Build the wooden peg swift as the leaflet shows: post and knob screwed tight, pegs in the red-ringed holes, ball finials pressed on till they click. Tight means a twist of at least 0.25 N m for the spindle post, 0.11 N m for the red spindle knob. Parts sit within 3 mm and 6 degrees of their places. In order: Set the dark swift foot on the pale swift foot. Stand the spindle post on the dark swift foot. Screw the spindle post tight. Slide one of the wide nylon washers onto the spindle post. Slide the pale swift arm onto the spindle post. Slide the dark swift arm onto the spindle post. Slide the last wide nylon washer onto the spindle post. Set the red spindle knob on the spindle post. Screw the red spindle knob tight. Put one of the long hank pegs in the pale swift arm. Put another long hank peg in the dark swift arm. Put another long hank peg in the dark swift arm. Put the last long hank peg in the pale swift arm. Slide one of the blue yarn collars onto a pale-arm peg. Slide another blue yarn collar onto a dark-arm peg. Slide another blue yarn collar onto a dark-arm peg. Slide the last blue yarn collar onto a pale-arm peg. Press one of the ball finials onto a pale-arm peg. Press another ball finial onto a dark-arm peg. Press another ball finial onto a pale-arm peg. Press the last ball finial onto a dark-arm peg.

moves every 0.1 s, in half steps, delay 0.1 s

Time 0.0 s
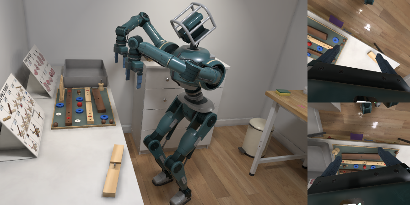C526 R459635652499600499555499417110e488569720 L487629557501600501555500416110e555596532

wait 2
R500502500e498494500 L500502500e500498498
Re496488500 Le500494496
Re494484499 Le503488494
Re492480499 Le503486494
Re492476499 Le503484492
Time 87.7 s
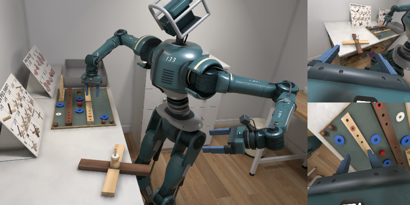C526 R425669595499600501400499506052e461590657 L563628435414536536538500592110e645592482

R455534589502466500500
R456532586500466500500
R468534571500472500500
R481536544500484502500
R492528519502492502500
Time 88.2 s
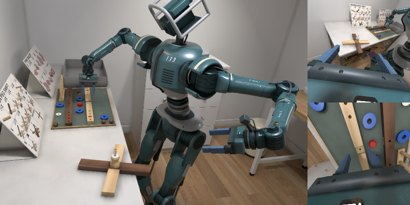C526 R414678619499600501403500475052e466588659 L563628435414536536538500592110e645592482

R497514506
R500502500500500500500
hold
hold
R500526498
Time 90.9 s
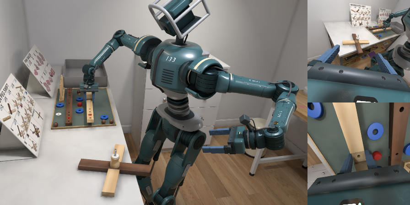C526 R420688605498600502403499475036e458592654 L563628435414536536538500592110e645592482

R541480402498506498500
R538480400498506500500
R536482401500506500500
R536482401500504500500e450524448
R538482402498504500500e449520440
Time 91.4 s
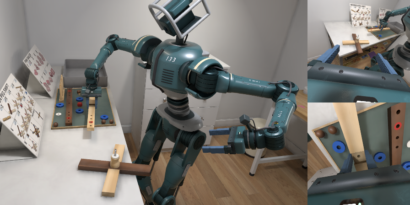C526 R429683580499600502402500480036e449598647 L563628435414536536538500592110e645592482

R538482400498506500500
R542482400498506500500
R540480398498506500500
R538482398
R536480399500504500500
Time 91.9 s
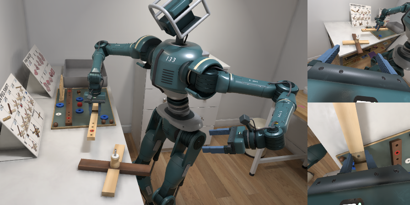C526 R439679553499600501401499486036e435605628 L563628435414536536538500592110e645592482

R536480401500506500500
R538478400498506500500e478514395
R538480400498506500500e484508393
R536482401498506500500e492506392
R536482401498504500500
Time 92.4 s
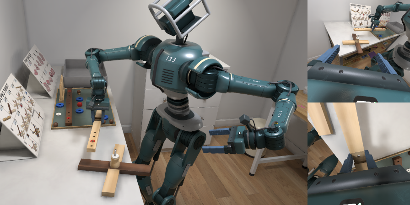C526 R450673523499600502400499492036e427610593 L563628435414536536538500592110e645592482

R538480400498504500500
R538480400500506500500
R539478402500506500500
R539478404498506500500
R539480406
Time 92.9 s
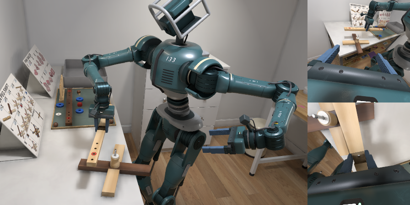C526 R461668495500600502400500498036e432610565 L563628435414536536538500592110e645592482

R537482408498504500500
R531488419498506502500
R523498436
R512514463
R504524484
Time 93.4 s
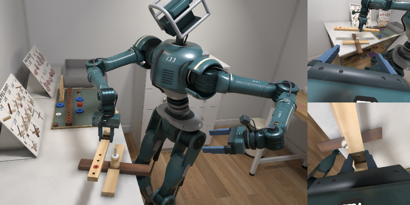C526 R468667476499600502400499501036e442610547 L563628435414536536538500592110e646592482

R500520496
hold
hold
hold
R498498502502502500500
R502498500
